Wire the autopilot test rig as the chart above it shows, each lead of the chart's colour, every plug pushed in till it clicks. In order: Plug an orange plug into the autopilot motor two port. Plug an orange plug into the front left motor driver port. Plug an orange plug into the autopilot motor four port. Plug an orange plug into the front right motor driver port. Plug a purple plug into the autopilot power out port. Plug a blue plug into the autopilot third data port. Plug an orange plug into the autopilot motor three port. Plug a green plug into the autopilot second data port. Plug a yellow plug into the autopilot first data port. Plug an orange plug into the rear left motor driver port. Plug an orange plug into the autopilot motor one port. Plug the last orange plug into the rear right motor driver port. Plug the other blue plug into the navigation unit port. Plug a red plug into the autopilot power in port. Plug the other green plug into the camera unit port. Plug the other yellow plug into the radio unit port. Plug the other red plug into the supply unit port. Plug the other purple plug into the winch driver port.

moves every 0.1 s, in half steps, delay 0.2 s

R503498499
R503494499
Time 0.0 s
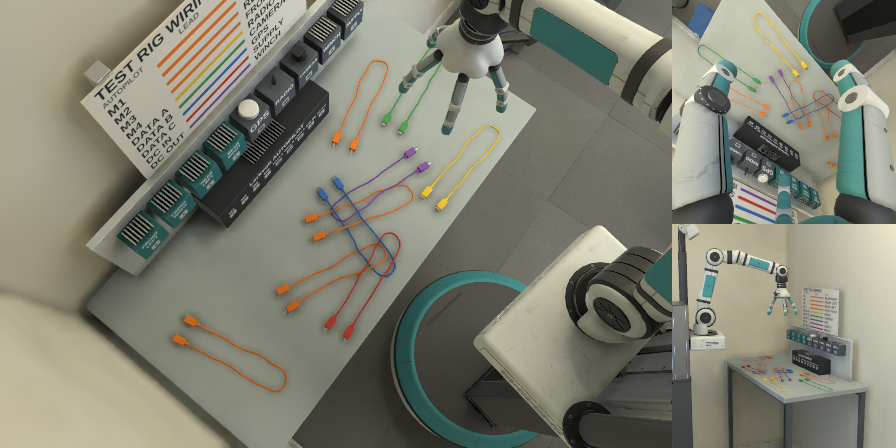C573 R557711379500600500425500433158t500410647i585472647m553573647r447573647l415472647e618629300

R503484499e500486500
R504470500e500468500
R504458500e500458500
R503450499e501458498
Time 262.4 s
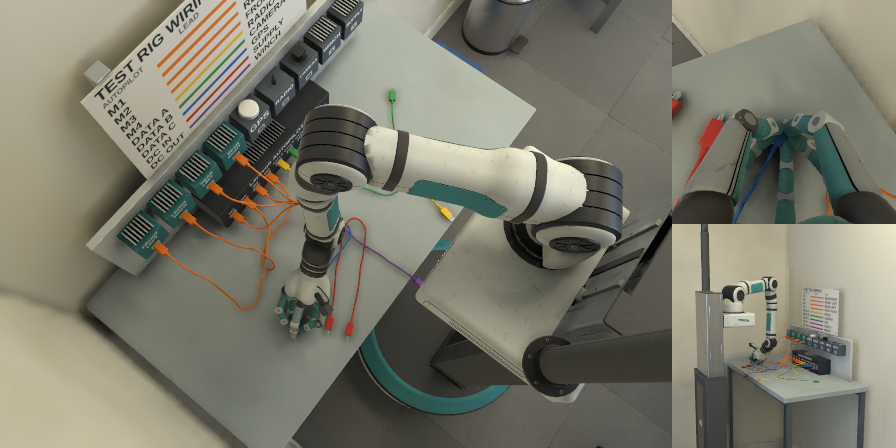C573 R484813285475565428417523550010t500488642i509497641m506509640r495516643l486490643e505670329

R503488499t500504498i494502496m496494496r503487493l510510493
R504480502t500503498
R504472504500502500500i495502496m497495496r502488493l509510494
R504464509498506499500t500505496i492503494m495493494r504485491l512511491
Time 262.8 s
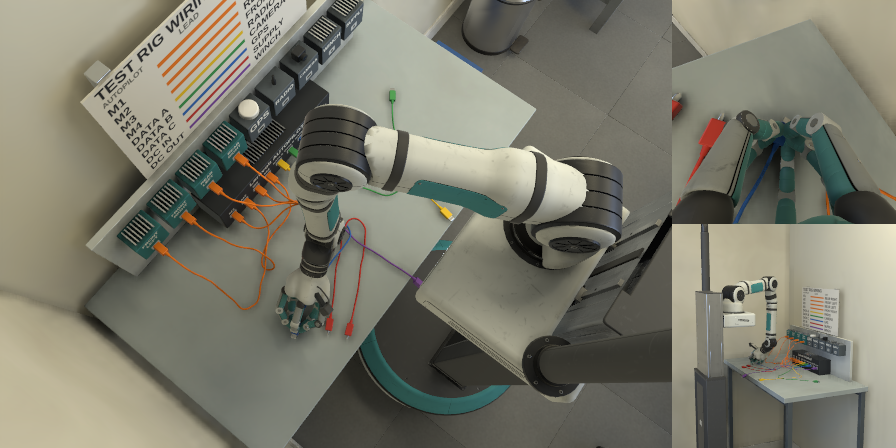C573 R484811284475565428417523550009t500489642i509497641m506509641r495515643l487490643e506668329

R507452521496518498500t500512491i483506486m489485486r510477482l521514483
R511446537492530498500t500513491i481506485m488483485r511476481l523515481
R512444553491540500500
R512444566491548500500
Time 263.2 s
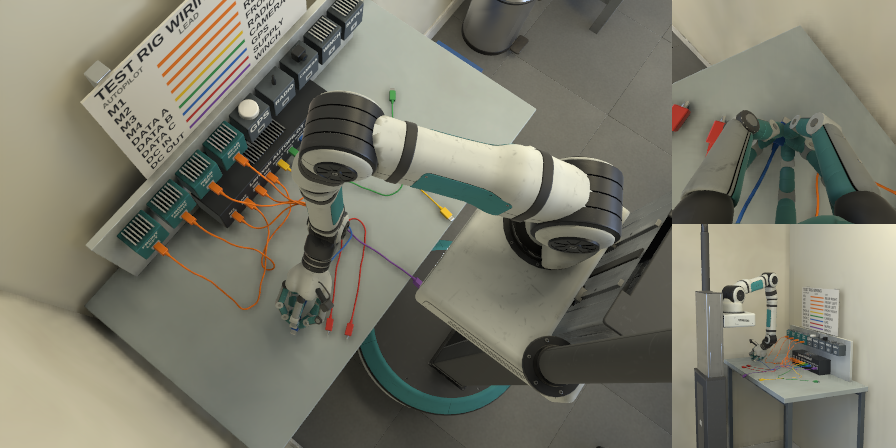C573 R485802288469564430422525558007t500490640i508498639m505508640r496514642l488489642e509659333

R509442576493552501500
R504442585494554504500
R500442594497556505500l522516482
R496440601499556506500
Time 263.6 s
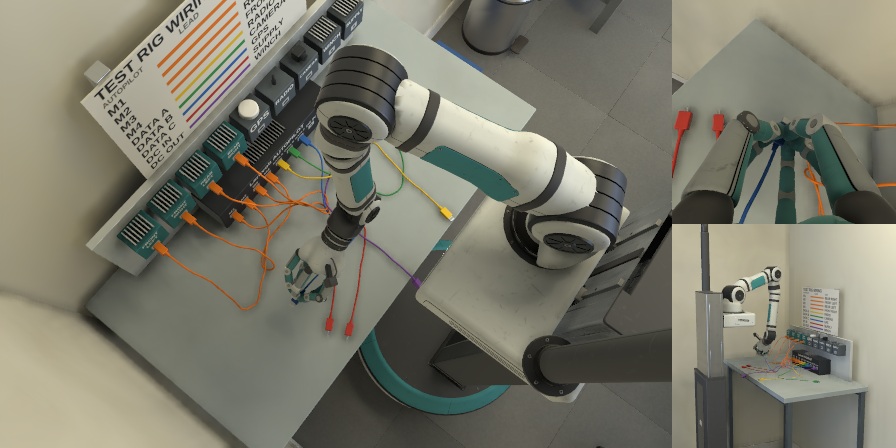C573 R486790304445560442448529580006t500490640i507498639m505508640r496514642l488489642e516650344

R495438603501552507500
R494438605501550507500
R496440606499550506500
R497442604499550506500
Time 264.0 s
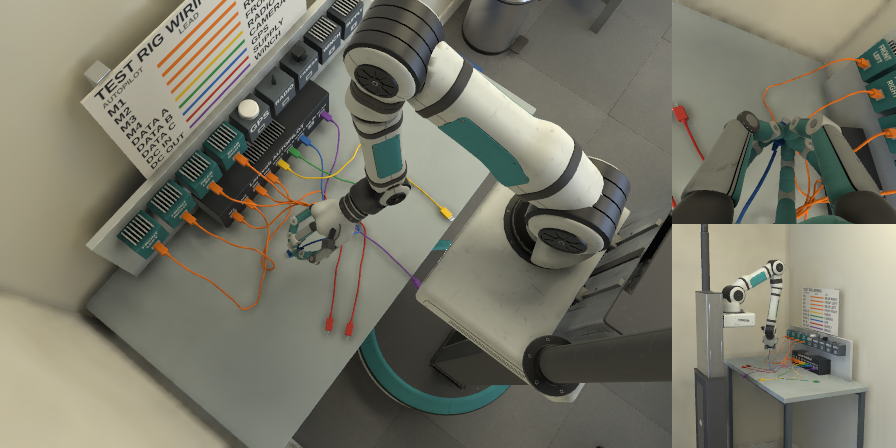C573 R484777327424557469483528594006t500490640i507498639m505508640r496514642l488489642e526638351

R497450604500552504500
R496462606501556503500
R492482597500558500500
R490500587502558496500
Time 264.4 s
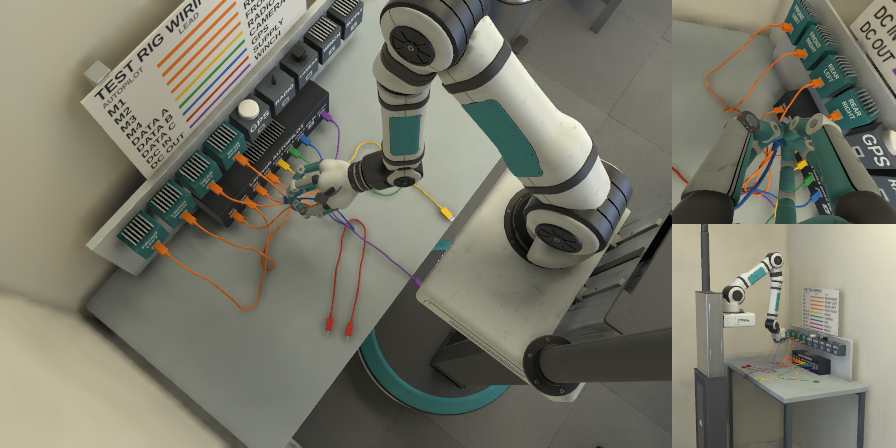C573 R483765351416554501520529594006t500490640i507498639m505508640r496514642l488489642e534629352

R487516574503556495500
R482526563503552495500
R476528553501544494500l522517482
R470524543500536496500
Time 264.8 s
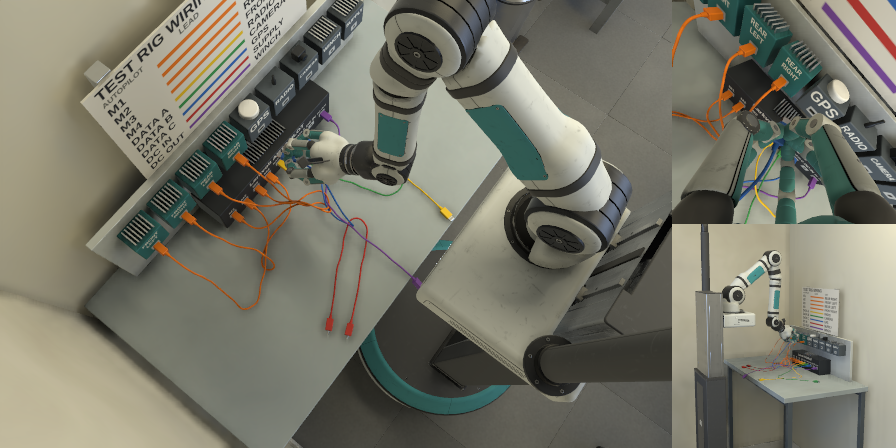C573 R481766371425556536557527577006t500490640i507498639m505508640r496514642l488489642e530630347

R468514533499522497500
R470506523499510497500l522517481
R484500514
R496498504
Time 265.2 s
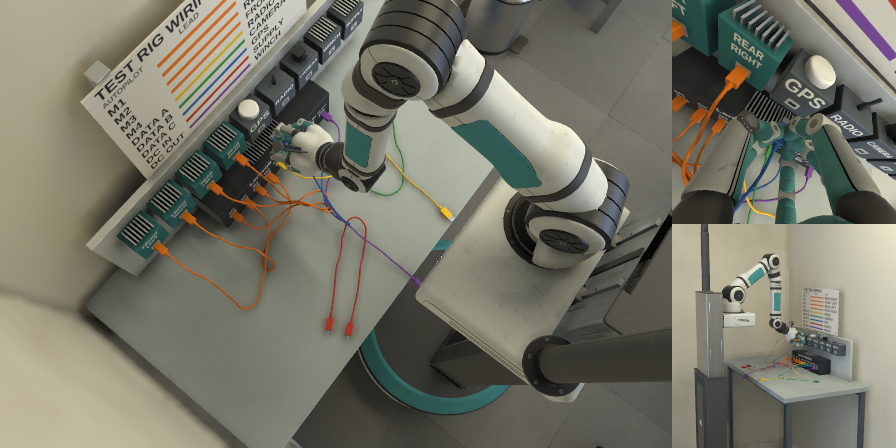C573 R475771381436558551574526563006t500490640i507498639m506508640r496514642l488489642e526634344

hold
hold
hold
R498498504496502498500
R495498506492504498500
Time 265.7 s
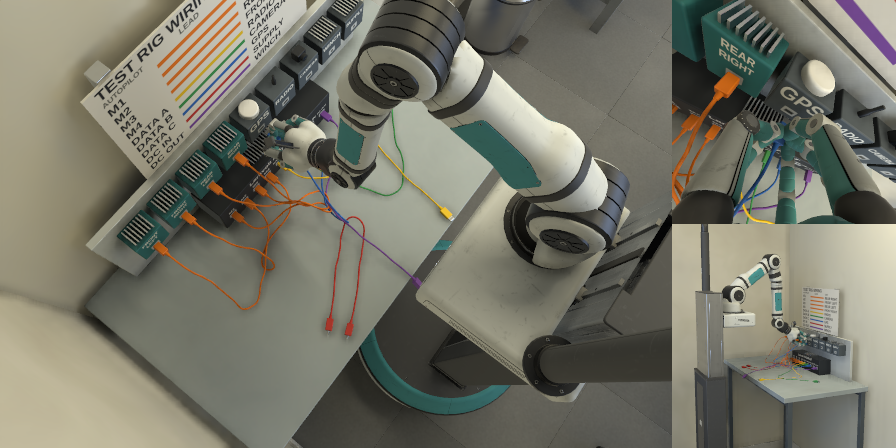C573 R473771382437558551574525562006t500490640i507498639m506508640r496514642l488489642e526634344

R495498506
R495498506
R495498506
R495498506
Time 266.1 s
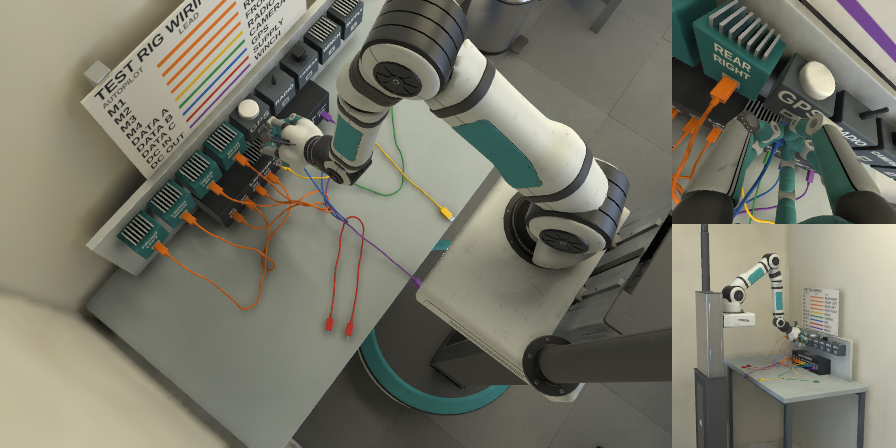C573 R472771383439561550576527560006t500490640i507498639m506508640r496514642l488489642e526633344

R494498508
R490498511
R493498510500500500500
hold
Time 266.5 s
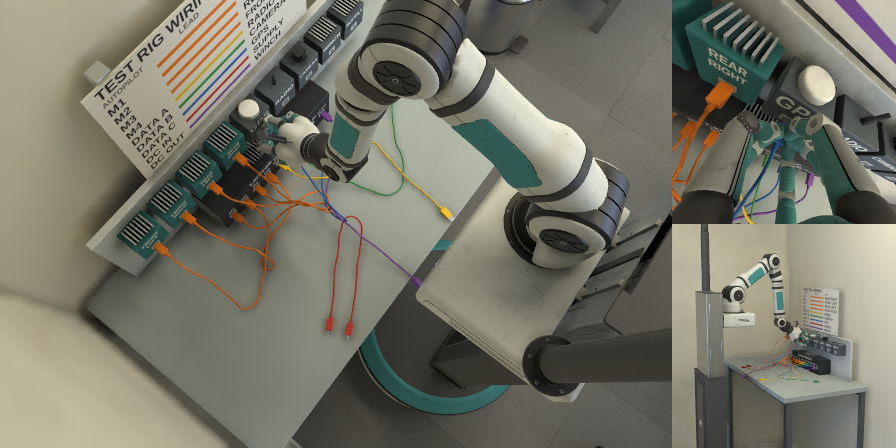C573 R470771384439561550576527560006t500490640i507498639m505508640r496514642l488489642e526633345

hold
R490498511497502496500
R483496516495502493500
R482496518496500496500
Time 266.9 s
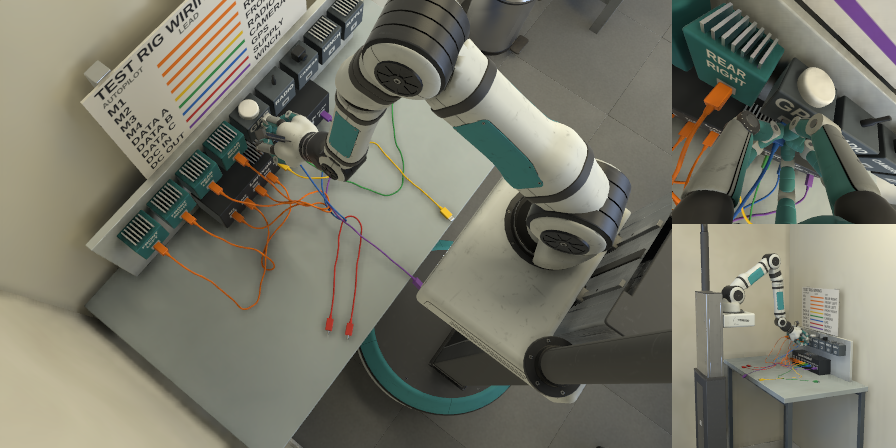C573 R470771384439562550576526560006t500490640i507498639m505508640r496514642l488489642e527633345

R481496520496500498500
Rl522516481
R487498513
hold
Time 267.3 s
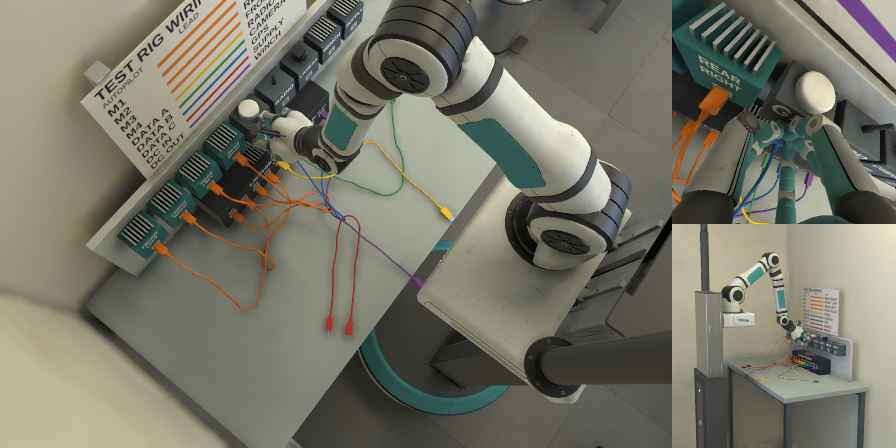C573 R469771385442566547577525559006t500490641i507498639m505508640r496514642l488489642e528631345

hold
R495498506t500506496i491503494m494491493r506487492l512508492
R504498502t500501500i499500500m500499500r500499500l501500500
R507498499t500499500i501500500m500501500r500501500l499500500
